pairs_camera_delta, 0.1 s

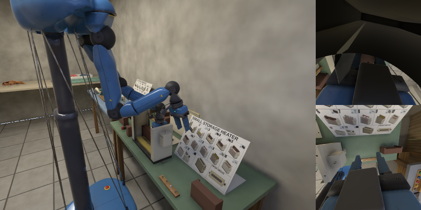R 137 121 894, 29 91 29, 61 5 -79, 47. L 11 231 1157, -1 94 33, -86 16 -49, 40. Base. Camera 708, 0 -95 -32

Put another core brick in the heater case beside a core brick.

R: position x=-1 y=-1 z=+0 rotation rx=+0.0 ry=+0.0 rz=-0.1 | L: position x=+0 y=-2 z=-1 rotation rx=+0.1 ry=-0.1 rz=-0.2 grip=-40 | base forward=+0 left=+0 turn_left=+0.0
